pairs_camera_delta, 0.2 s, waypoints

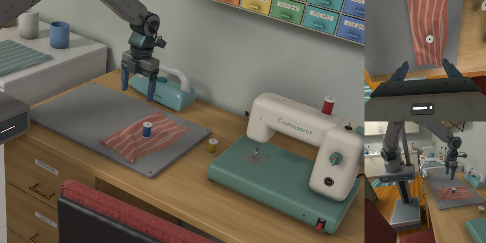R -140 -92 1610, -14 87 47, 82 37 -44, 90. Camera 885, 13 -87 -47

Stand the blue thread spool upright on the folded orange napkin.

done
